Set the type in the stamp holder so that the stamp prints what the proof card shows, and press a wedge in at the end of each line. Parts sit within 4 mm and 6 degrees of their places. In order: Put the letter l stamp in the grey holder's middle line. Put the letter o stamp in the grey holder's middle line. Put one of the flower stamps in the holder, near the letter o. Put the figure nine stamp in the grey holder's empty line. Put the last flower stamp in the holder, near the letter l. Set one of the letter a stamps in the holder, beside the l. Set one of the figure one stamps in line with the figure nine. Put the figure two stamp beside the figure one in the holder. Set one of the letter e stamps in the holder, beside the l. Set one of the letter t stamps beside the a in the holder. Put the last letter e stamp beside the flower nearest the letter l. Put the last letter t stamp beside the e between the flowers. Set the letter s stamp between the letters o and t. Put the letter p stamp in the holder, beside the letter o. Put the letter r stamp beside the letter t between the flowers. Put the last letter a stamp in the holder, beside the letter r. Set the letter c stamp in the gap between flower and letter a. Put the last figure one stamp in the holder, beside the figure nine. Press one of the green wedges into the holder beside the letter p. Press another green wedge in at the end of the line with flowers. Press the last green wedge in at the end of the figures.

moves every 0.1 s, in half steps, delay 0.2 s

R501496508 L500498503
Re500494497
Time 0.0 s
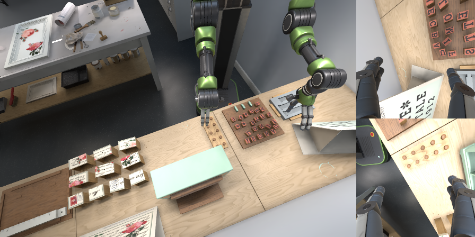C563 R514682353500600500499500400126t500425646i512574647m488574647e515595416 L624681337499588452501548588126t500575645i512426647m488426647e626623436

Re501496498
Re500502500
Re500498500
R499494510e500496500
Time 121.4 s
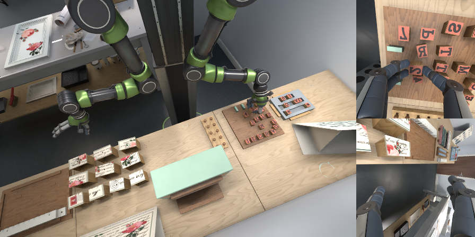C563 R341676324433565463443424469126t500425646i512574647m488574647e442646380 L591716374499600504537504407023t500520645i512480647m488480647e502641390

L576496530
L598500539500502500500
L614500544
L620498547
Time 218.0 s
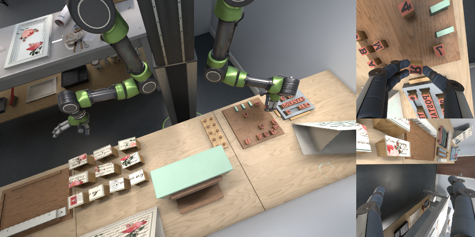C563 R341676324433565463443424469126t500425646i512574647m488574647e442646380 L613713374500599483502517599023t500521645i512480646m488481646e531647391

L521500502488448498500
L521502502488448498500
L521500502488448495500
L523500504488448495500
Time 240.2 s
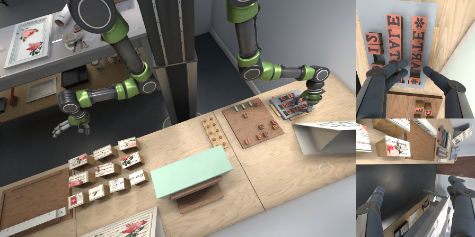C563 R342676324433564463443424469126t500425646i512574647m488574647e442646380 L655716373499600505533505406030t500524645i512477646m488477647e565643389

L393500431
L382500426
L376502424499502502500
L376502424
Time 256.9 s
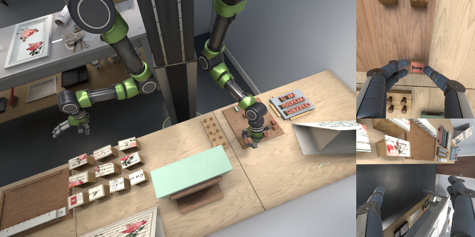C563 R341676324433565463443424469126t500425646i512574647m488574647e442646380 L576723325499600503528504404031t500525646i512476647m488476647e524645408

hold
hold
Lt500495500i500505500m500505500
Lt500494500i500506500m500506500
Lt500494500i500506500m500506500
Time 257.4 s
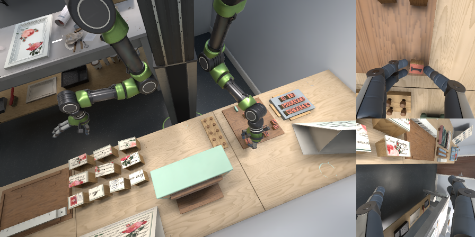C563 R341676324433565463443424469126t500425646i512574647m488574647e442646380 L576723325499600503528504404031t500525646i512476647m488476647e524645408

Lt500498499i500502499m500502499
Lt500495498i500504498m500504498
Lt500492497i500506498m500506498
Lt500490497i500507498m500507498
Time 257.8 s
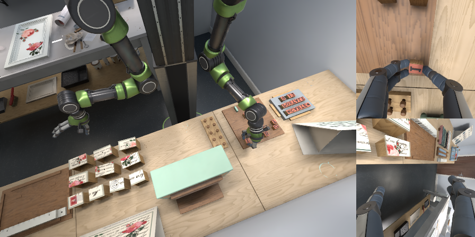C563 R341676324433565463443424469126t500425646i512574647m488574647e442646380 L576723325499600503528504404024t500521646i512480647m488480647e524645408

hold
Li500507498
Lm500507498
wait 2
L499488502
L500476500
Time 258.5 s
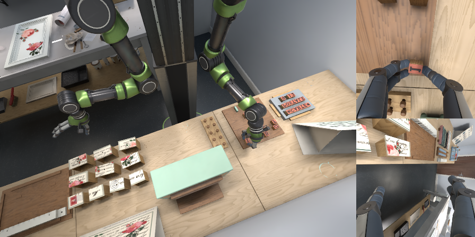C563 R341676324433565463443424469126t500425646i512574647m488574647e442646380 L576723325499600503528504404023t500520645i512480647m488480647e524645408

L502462501
L503452503
L506452505
L509460511
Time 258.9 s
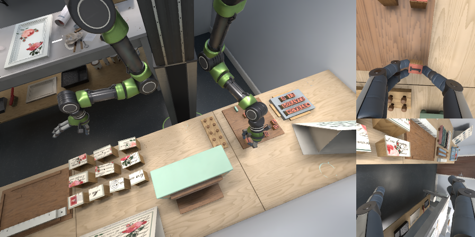C563 R341676324433565463443424469126t500425646i512574647m488574647e442646380 L576719325499600503528504404023t500520645i512480647m488480647e524645409

L522474524
L536486541500498500500
L556494563
L572498582500496500500
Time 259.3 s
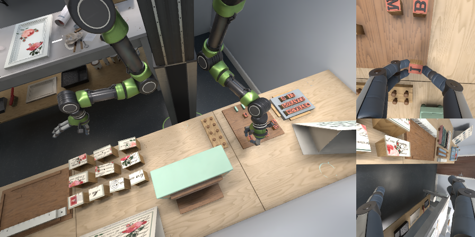C563 R341676324433565463443424469126t500425646i512574647m488574647e442646380 L580713328499600503529503404023t500520645i512480647m488480647e522644409

L583498597
L589498602501496498500
L595500604501496498500
L599502602501496498500
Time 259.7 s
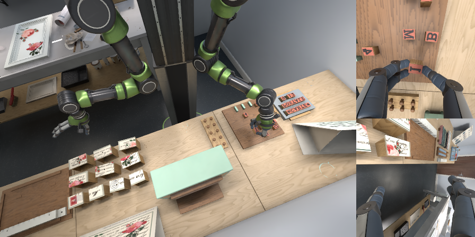C563 R341676324433565463443424469126t500425646i512574647m488574647e442646380 L591713341498600503530503405023t500520645i512480647m488480647e516644404

L599502602501496498500
L599500602501496498500
L595500604503496500500
L593500607503496500500
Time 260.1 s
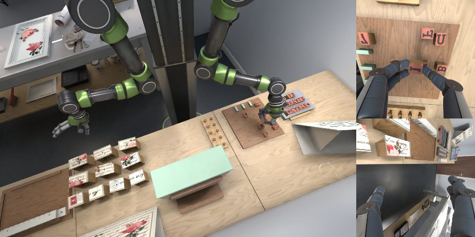C563 R341676324433565463443424469126t500425646i512574647m488574647e442646380 L606713357499600503533503405023t500520645i512480647m488480647e519646394

L593502607503496500500
L593502607503496500500
L593500604501496498500
L589500602501496498500
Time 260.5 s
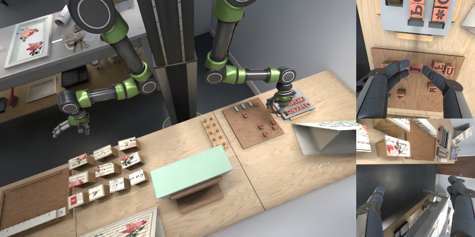C563 R341676324433565463443424469126t500425646i512574647m488574647e442646380 L621714374499600503535503406023t500520645i512480647m488480647e530647389

L579504590
L565510575502496501500
L543518552
L525524532
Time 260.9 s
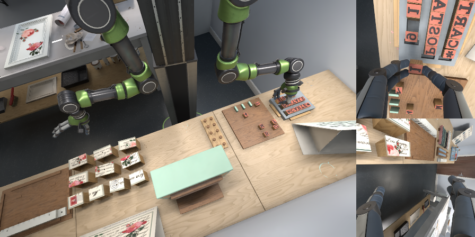C563 R341676324433565463443424469126t500425646i512574647m488574647e442646380 L634714389499600503537503407023t500520645i512480647m488480647e544647390

L511522515
L503518505501500498500
L499510502
hold
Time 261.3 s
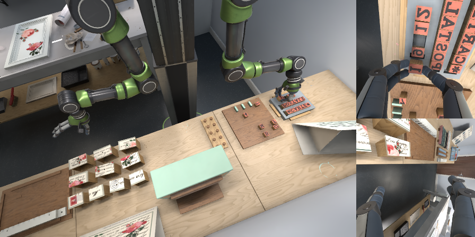C563 R341676324433565463443424469126t500425646i512574647m488574647e442646380 L637718393499600504537504407023t500520645i512480647m488480647e549647391

hold
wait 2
L502500501
L507502501498498499500
L510504501498496499500
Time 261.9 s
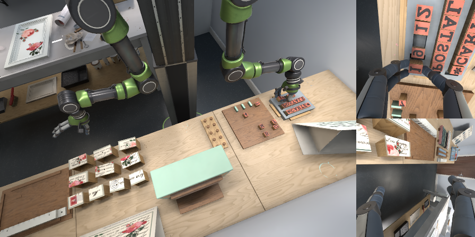C563 R341676324433565463443424469126t500425646i512574647m488574647e442646380 L637719393499600504537504407023t500520645i512480647m488480647e548647391

L512504502
L513504503
L513502506
L513500506
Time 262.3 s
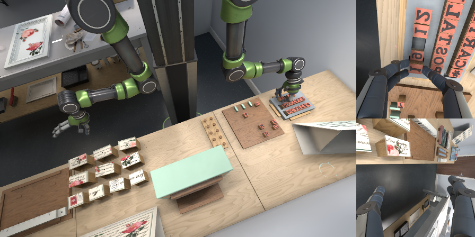C563 R341676324433565463443424469126t500425646i512574647m488574647e442646380 L639720393499600503539503408023t500520645i512480647m488480647e550647392

L515498504
L515498504498500499500
L513498506497500497500
L512500508493500496500
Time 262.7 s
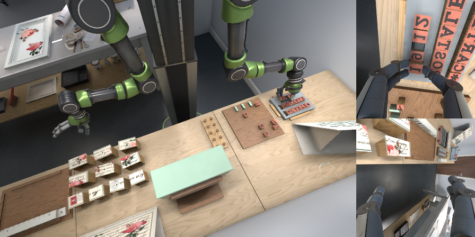C563 R341676324433565463443424469126t500425646i512574647m488574647e442646380 L642720393499600503539503408023t500520645i512480647m488480647e552646392

L509500508490500497500
L509500508488500495500
L506502508488500495500
L502502507488500495500
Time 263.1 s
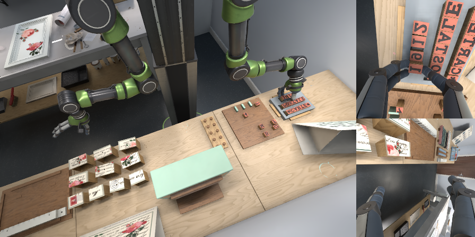C563 R341676324433565463443424469126t500425646i512574647m488574647e442646380 L643720394501600498539498408023t500520645i512480647m488480647e554646393

L499504504
L497504503
hold
L497502503
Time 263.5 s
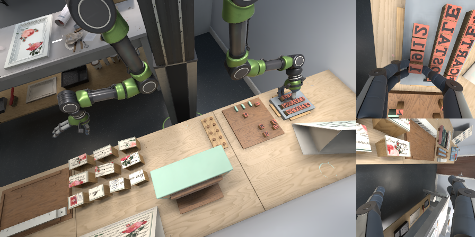C563 R341676324433565463443424469126t500425646i512574647m488574647e442646380 L644721395503600493539493408023t500520645i512480647m488480647e555646394

hold
L497502503502500501500
L499502502504500501500
L501504498507500504500
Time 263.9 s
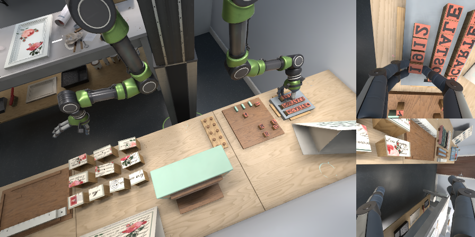C563 R341676324433565463443424469126t500425646i512574647m488574647e442646380 L644721395503600493539493408023t500520645i512480647m488480647e555646394

L501504496510500503500
L501506496512500505500
L501506496512500505500
L503506497510500503500
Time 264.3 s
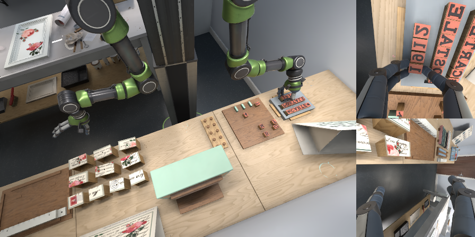C563 R341676324433565463443424469126t500425646i512574647m488574647e442646380 L644722395501600498539498408023t500520645i512480647m488480647e555646393

L504504498
L504502501
L506502502
L507500504
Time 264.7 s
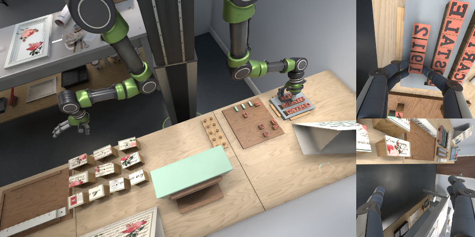C563 R341676324433565463443424469126t500425646i512574647m488574647e442646380 L645723395499600503539503408022t500520645i512480647m488480647e556646393

hold
L506498502
hold
L502498501
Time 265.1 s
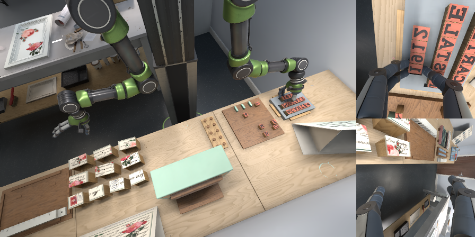C563 R341676324433565463443424469126t500425646i512574647m488574647e442646380 L646723395499600503539503408022t500520645i512480647m488480647e557645393

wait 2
Lt500496499i500504499m500504499
Lt500499500i500501500m500501500
Lt500501500i500499500m500499500
Lt500503500i500497500m500497500
Lt500503500i500497500m500497500
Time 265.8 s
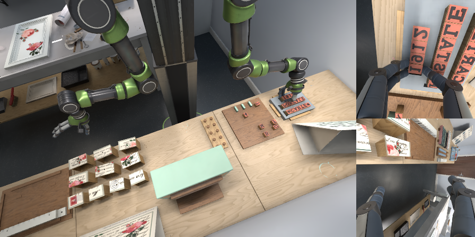C563 R341676324433565463443424469126t500425646i512574647m488574647e442646380 L646723395499600503539503408025t500521646i512479647m488479647e558645393

hold
hold
hold
hold
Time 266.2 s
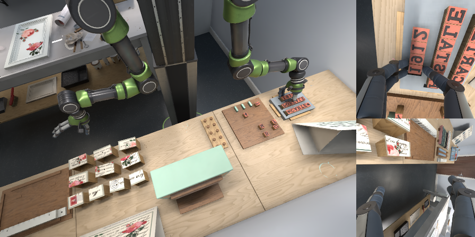C563 R341676324433565463443424469126t500425646i512574647m488574647e442646380 L646723395500600503539503408030t500523646i512476647m488476647e558645393

hold
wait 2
Lt500502500
hold
Lt500502500
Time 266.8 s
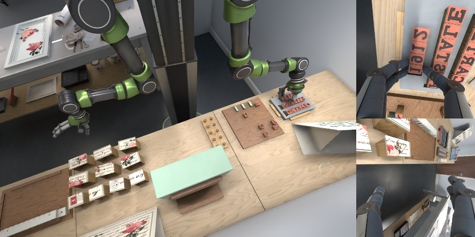C563 R341676324433565463443424469126t500425646i512574647m488574647e442646380 L646723395500600503539503408030t500523646i512476647m488476647e558645393

L498500499t500502500
hold
hold
Lt500502500
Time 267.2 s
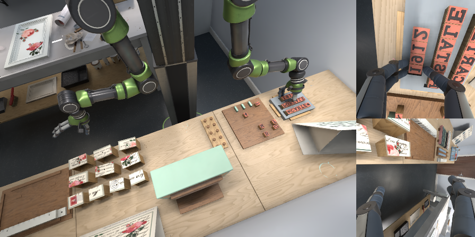C563 R341676324433565463443424469126t500425646i512574647m488574647e442646380 L646723395500600503539503408030t500524645i512476647m488476647e558645393

L498496499
L498488499
L497478500
L499468502
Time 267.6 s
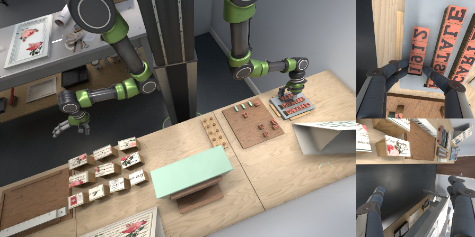C563 R341676324433565463443424469126t500425646i512574647m488574647e442646380 L646723395500600503539503408030t500524645i512476647m488476647e557645393

L493462502t500505501i500494500m500495500
L477468499502498501500t500505500
L456478497502496501500t500504500
L426488492502492501500
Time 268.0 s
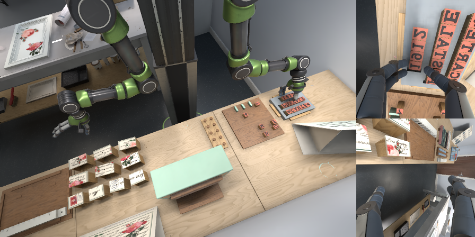C563 R341676324433565463443424469126t500425646i512574647m488574647e442646380 L645717395500600503539503408038t500529646i512472647m488473647e555646393

L400494489500488500500i500500499
L374498485500486500500
L359502481500484500500
L351502481502484501500
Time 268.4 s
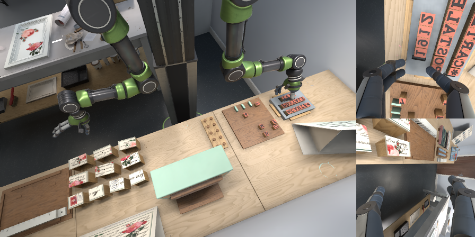C563 R342676324433564463443424469126t500425646i512574647m488574647e442646380 L634716394499600503543503410042t500530645i512471647m488471647e541648390

L351504484502484501500
L357506484502486501500
L370508484500486503500
L392514485
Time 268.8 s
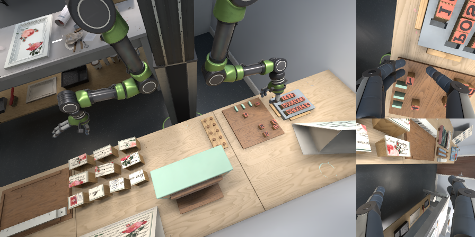C563 R341676324433565463443424469126t500425646i512574647m488574647e442646380 L611716391499600504551504414042t500530645i512471646m488471647e517645385

L420516490500492500500
L451516496500494500500
L474512499
hold
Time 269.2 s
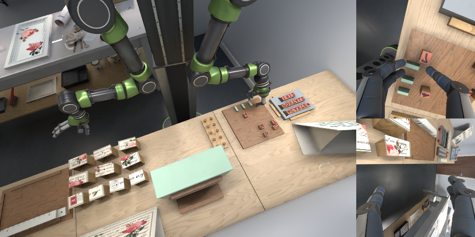C563 R341676324433565463443424469126t500425646i512574647m488574647e442646380 L594718388498600504556504417042t500530645i512471646m488471647e503641381

L497504500
hold
hold
hold
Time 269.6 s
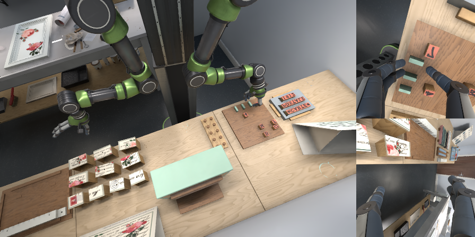C563 R341676324433565463443424469126t500425646i512574647m488574647e442646380 L591720388498600504557504418042t500530645i512471646m488471647e502641381

hold
hold
L503500503
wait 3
L502510501
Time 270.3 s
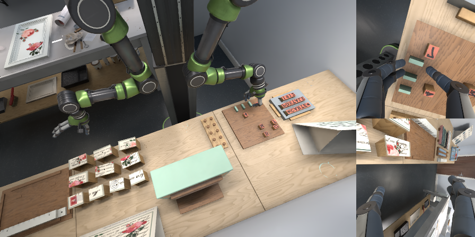C563 R341676324433565463443424469126t500425646i512574647m488574647e442646380 L592720388498600504557504418042t500530645i512471646m488471647e503641381

L502518501
L502526501
L502526501
L499526502
L499520502
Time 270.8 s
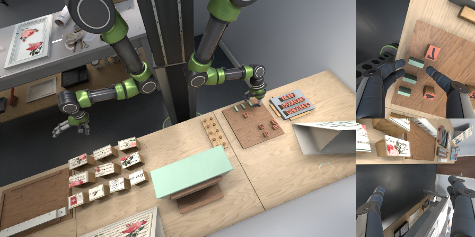C563 R341676324433565463443424469126t500425646i512574647m488574647e442646380 L592723388498600504557504418042t500530645i512471646m488471647e504641381

L499514502
hold
hold
hold
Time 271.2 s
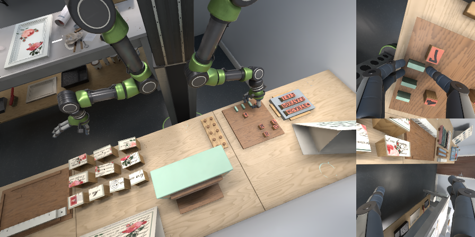C563 R341676324433565463443424469126t500425646i512574647m488574647e442646380 L592726388498600504557504418042t500530645i512471646m488471647e504641381

Lt500496500i500503500m500505499
Lt500495500i500504500m500506499
Lt500495500i500504500m500506500
Lt500496500i500504500
Lt500499500i500501500m500501500
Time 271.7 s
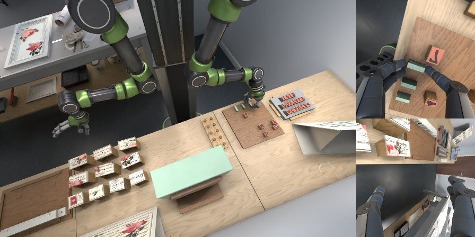C563 R341676324433565463443424469126t500425646i512574647m488574647e442646380 L592726388498600504557504418033t500526645i512474646m488476646e504641381

Lt500495499i500503500m500503499
Lt500492498i500506499m500505499
Lt500492497m500505498
Lt500492498i500508498m500505499
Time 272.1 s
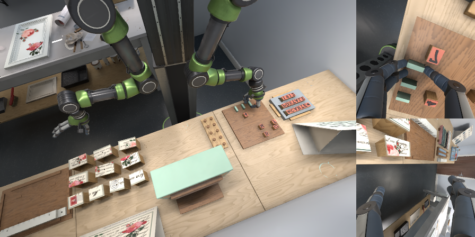C563 R341676324433565463443424469126t500425646i512574647m488574647e442646380 L592726388498600504557504418029t500524645i512475646m488478646e504641381

hold
Lt500494499
Lt500495499i500507498m500500501
Lt500496499i500506499m500499500
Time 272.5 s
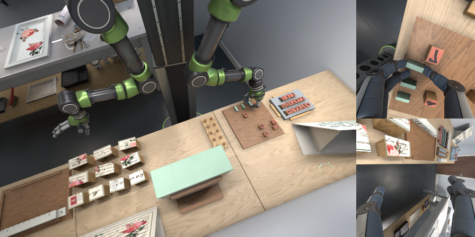C563 R341676324433565463443424469126t500425646i512574647m488574647e442646380 L592726388498600504557504418025t500522645i512475647m488484645e504641381

Lt500497499i500505499m500498500
Lt500498499i500504499m500497500
L502496501t500495499i500507498m500499500
L502488501t500492498i500508498m500502500
L502474501
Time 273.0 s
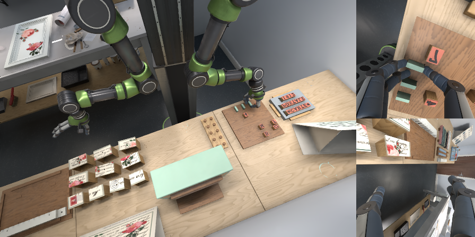C563 R341676324433565463443424469126t500425646i512574647m488574647e442646380 L592726388498600504557504418027t500523645i512475647m488482645e504641381

L499458502i500509498m500503499
L502450501
L504448501i500511497
L517458499
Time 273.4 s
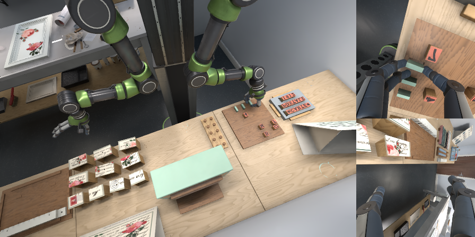C563 R341676324433565463443424469126t500425646i512574647m488574647e442646380 L592721388498600504557504418025t500522645i512475647m488484645e503641381

L534470494
L560482488
L585490480
L604496473500498500500
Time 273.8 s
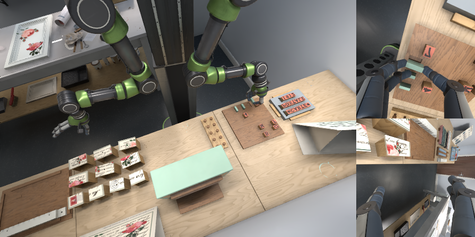C563 R341676324433565463443424469126t500425646i512574647m488574647e442646380 L595715388498600504557504418024t500522645i512475647m488485644e505642382

L615498469
L619498467498496499500
L619500467
L613504472
